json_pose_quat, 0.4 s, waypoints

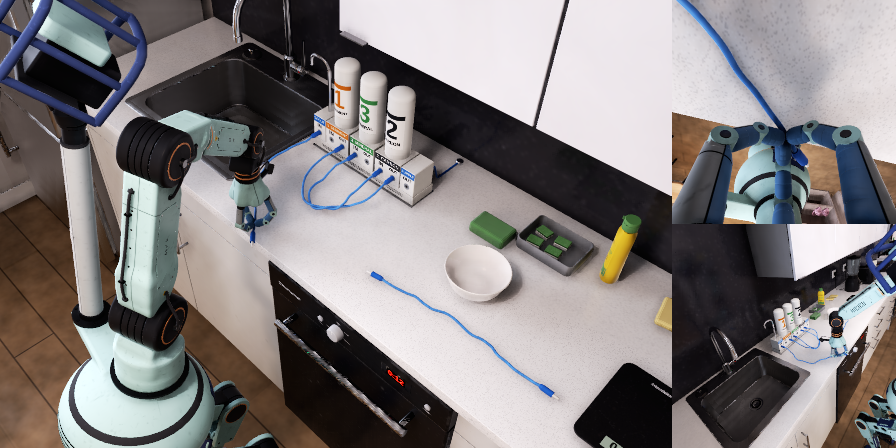R 296 167 932, -3 -5 -100, -5 -100 5, 3, tips 0 -8 133, 10 6 134, -8 3 133. Base. Camera -201 -886 2080, 41 58 -71, 81 -58 0
{"arm": {"position": [0.296, 0.167, 0.932], "rotation": [0.024, 0.999, -0.026, -0.015], "gripper": 0.003, "thumb": [0.000, -0.008, 0.133], "index": [0.010, 0.006, 0.134], "middle": [-0.008, 0.003, 0.133]}, "base": [0.000, 0.000, 0.000]}

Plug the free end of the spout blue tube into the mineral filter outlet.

{"arm": {"position": [0.298, 0.166, 0.936], "rotation": [0.024, 0.999, -0.018, -0.014], "gripper": 0.000, "thumb": [0.000, -0.001, 0.128], "index": [-0.001, -0.001, 0.126], "middle": [0.002, -0.001, 0.126]}}
